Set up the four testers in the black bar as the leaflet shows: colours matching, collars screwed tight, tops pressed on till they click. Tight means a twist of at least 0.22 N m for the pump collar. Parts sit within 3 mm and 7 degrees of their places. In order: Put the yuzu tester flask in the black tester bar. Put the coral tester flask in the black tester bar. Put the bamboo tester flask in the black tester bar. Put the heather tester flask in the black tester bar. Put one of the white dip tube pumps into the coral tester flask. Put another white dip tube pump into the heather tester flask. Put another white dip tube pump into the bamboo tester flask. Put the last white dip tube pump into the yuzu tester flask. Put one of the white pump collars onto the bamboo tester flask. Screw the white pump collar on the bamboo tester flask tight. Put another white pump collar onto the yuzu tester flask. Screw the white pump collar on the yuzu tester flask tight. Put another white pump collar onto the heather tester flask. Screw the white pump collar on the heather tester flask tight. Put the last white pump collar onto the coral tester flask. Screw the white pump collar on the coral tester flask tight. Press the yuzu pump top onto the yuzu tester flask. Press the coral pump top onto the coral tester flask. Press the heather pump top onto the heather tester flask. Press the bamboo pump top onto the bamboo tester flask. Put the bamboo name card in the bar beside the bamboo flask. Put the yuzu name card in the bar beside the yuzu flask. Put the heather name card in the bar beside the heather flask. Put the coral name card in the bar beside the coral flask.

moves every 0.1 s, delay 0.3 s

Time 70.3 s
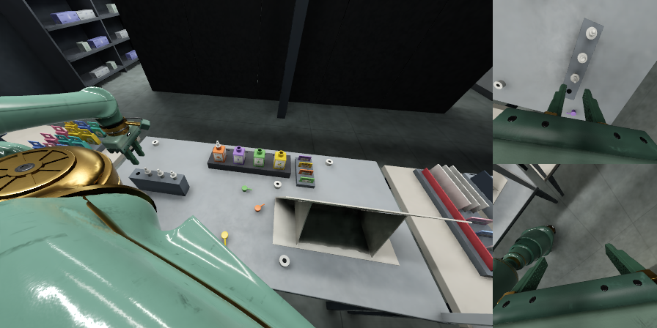C549 R636553167500600500577500436110e610517232 L401614354501600500494500400031e378534290 E539549

hold
hold
L500500500
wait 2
L501509500500500500503e500505501
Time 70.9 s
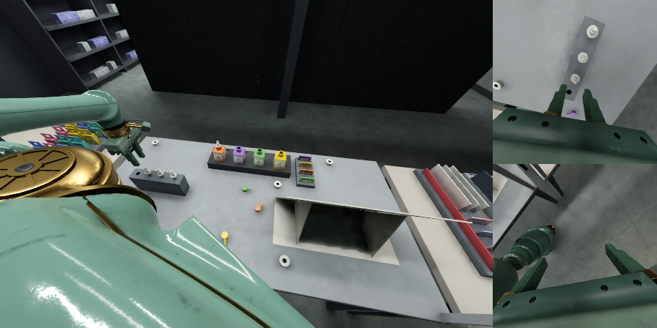C549 R636553167500600500577500436110e610517232 L401615354500600500494500400031e378534290 E539549

L501520500e501508505
L500526500501500501495e502508508
L500525500e502506507
L500522499500500500500
L500518499
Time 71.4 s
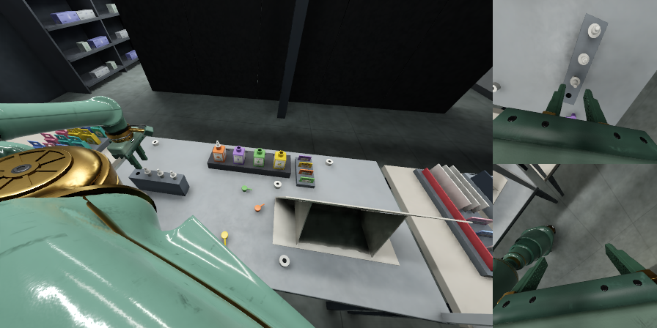C549 R636553167500600500577500436110e610517232 L401620355500600500494500400034e378536291 E539549

L500510500
hold
hold
hold
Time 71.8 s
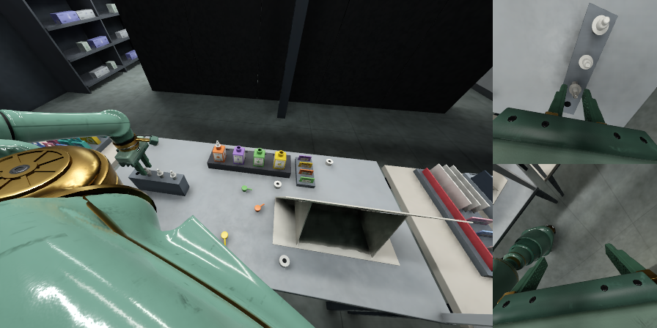C549 R635553167500600500577500436110e610517232 L401629354500600500494500400029e379538295 E539549

L499500499500500500470
hold
hold
L500499500
L500493500
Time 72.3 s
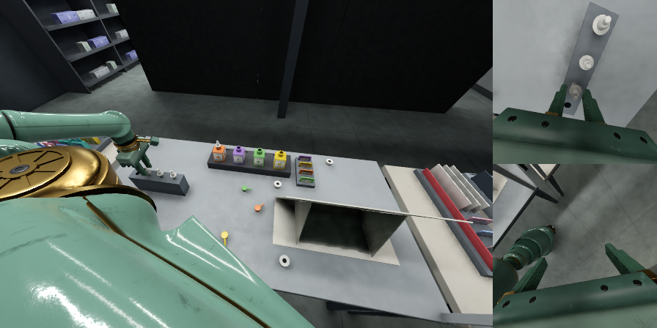C549 R635553167500600500577500436110e610517232 L401629354500600500494500400024e379538295 E539549

L500483500
L500472500
L501461500e496494487
L501456500
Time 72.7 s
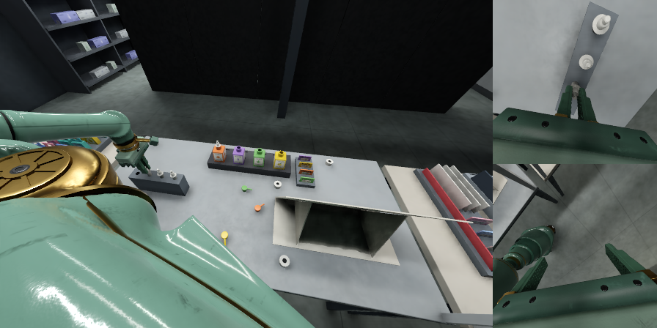C549 R635553167500600500577500436110e610517232 L401629354500600500494500400011e379538295 E539549

L500456500
L505461502
L513467505
L522477508500501500500
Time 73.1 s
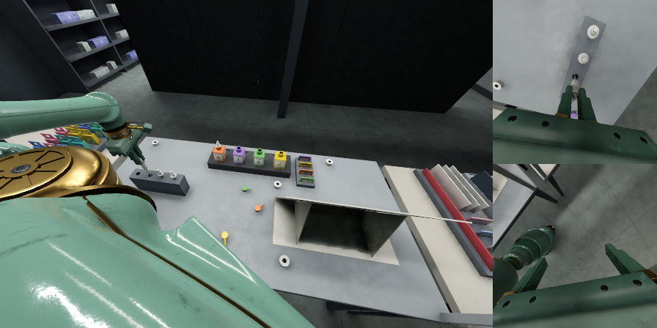C549 R636554167500600500577500436110e610518232 L401616355500600501494501400011e378535289 E539549

L532486511e505502518
L539492514500501500500
L546494516500502500500
L549495517500502500500
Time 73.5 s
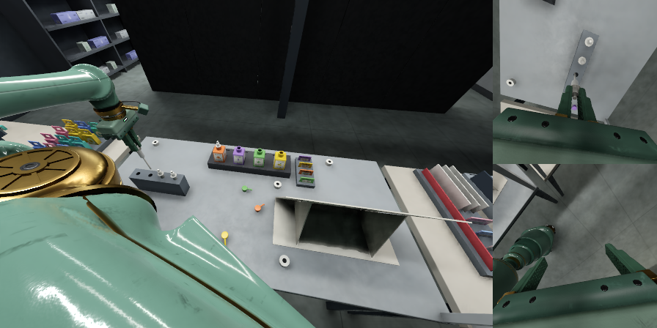C549 R636554167500600500577500436110e610518232 L405600356500600501494501400011e378530290 E539549

L550494517500502499500
L550494517500502499500
L550494517500502500500
L550495517501502500500
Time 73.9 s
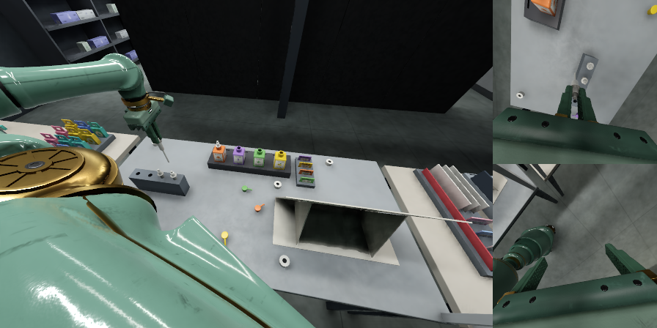C549 R636553167500600500577500436110e610518232 L425596363499600501491500400011e383532304 E539549

L549494517501502500500
L549494517
L549494517500502500500
L549494517e540509530
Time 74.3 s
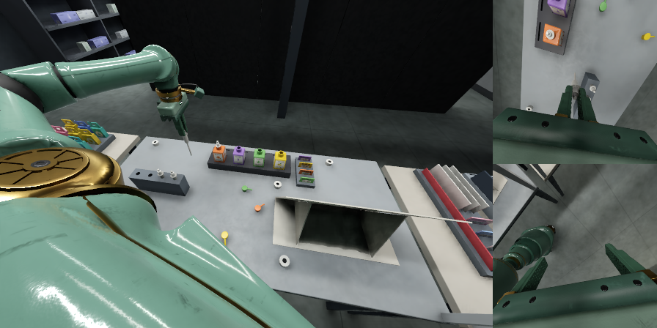C549 R636553167500600500577500436110e610518232 L447594370500600500488500401011e394537320 E539549

L549494517501502499500
L547494516
L542495514501501500500
L535499512501501500500
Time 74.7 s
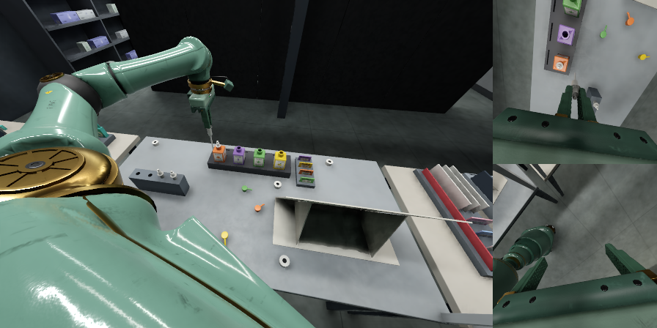C549 R636553167500600500577500436110e610517232 L469591377500600500486500401011e410543335 E539549

L528505509
L519512506
L508517503
L501515501
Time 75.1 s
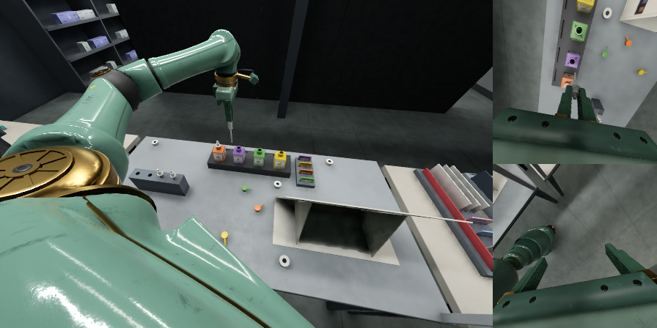C549 R635553167500600500577500436110e610517232 L487589383500600500484500401011e427545343 E539549

L500507500
L500501500500501500500
L500499500
hold
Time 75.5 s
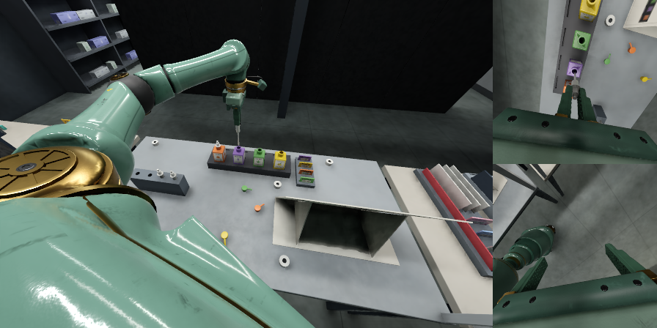C549 R635553167500600500577500436110e610517232 L492595385500600501484501401011e432547344 E539549

L499502500
L499507501
L499513501
L499520500
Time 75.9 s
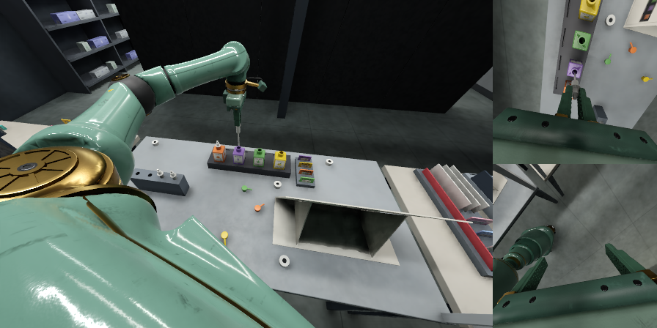C549 R635553167500600500577500436110e610517232 L492595385500600501483501401011e432548344 E539549

L499526499
L499530499
L500532500
L500530500
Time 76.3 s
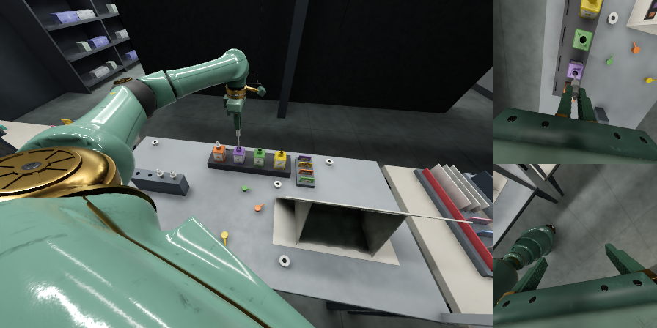C549 R635553167500600500577500436110e610517232 L492601386500600500483500401011e432550344 E539549

L499527500
L499524499
L500522499
L500519500
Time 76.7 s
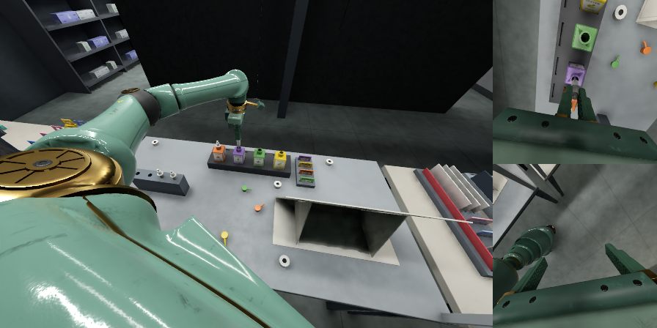C549 R635553167500600500577500436110e610517232 L492615386500600500483500401011e433556343 E539549

L500513500
hold
hold
hold
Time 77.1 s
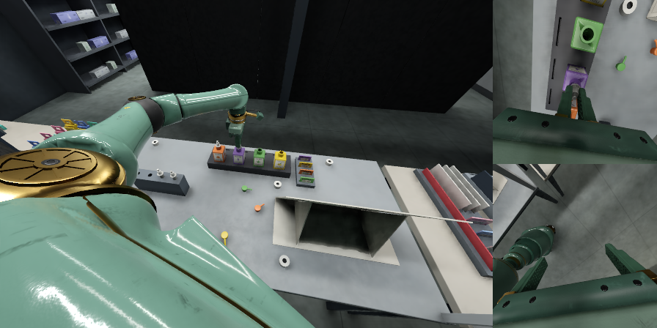C549 R635553167500600500577500436110e610517232 L492624386500600500483500401011e434560342 E539549

L500500500500500500520
hold
hold
hold
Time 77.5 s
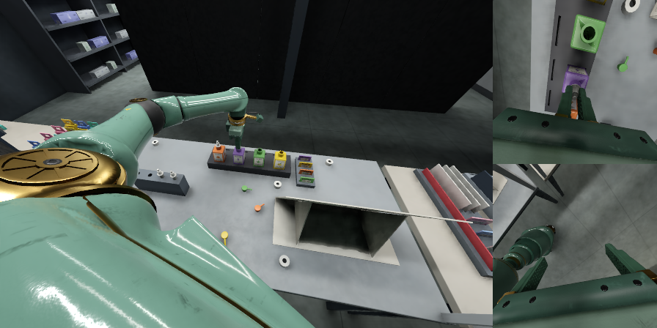C549 R635553167500600500577500436110e610517232 L492626386500600501483501401011e434561342 E539549

L499497499
L499488499
L499478500
L497470499
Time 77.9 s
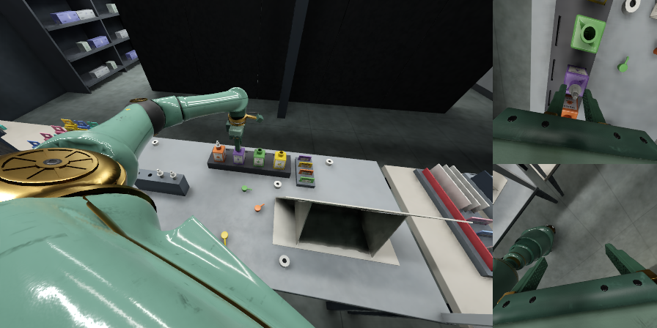C549 R635553167500600500577500436110e610517232 L492626386500600501483501401031e434561342 E539549

L492468496499499500500
L482476491
L471486487500499500500
L462493483500498500500
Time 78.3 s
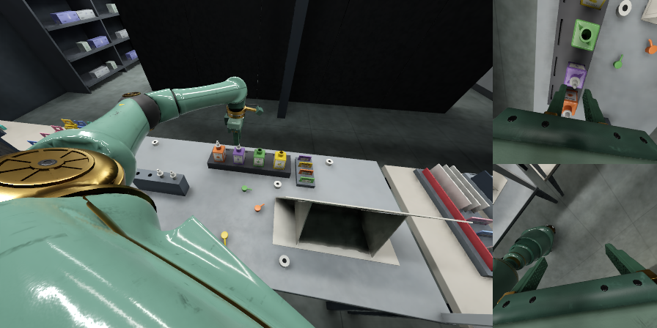C549 R635553167500600500577500436110e610517232 L491616385500600501483501401031e432557343 E539549

L455496480
L451497479499498500500
L450497478499498500500
L450497477499498500500
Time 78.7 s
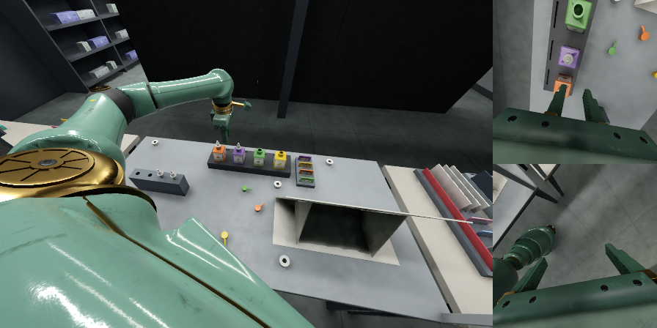C549 R635553167500600500577500436110e610517232 L478610379500600501485501401031e420552339 E539549

L450498477499498500500
L450498478499498500500
L449497477499498500500
L450497477499498500500
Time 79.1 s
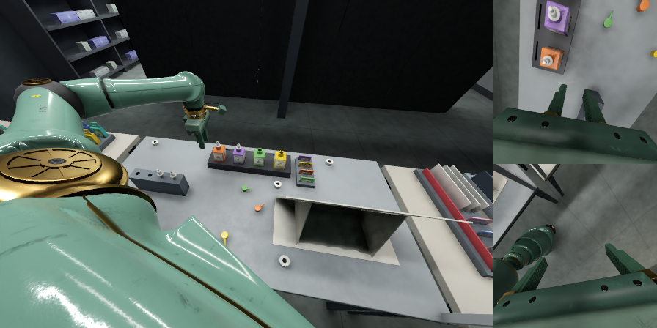C549 R635553167500600500577500436110e610517232 L457609370501600501488501401031e401544328 E539549

L451497478499498500500e478478463
L454497480499498500500
L457498481500498500500
L464504484
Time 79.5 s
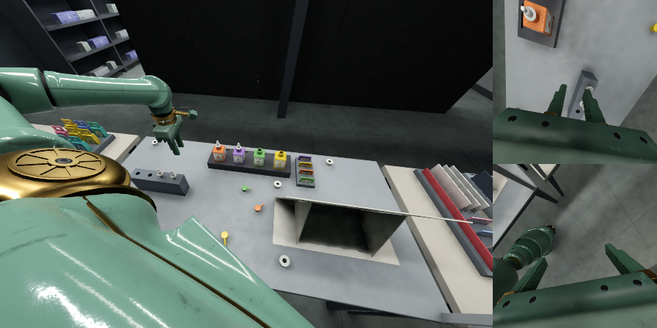C549 R635553167500600500577500436110e610517232 L435608361501600500491500400031e388531313 E539549

L471509487499499500500
L481515492
L490517496500499501500
L497512498
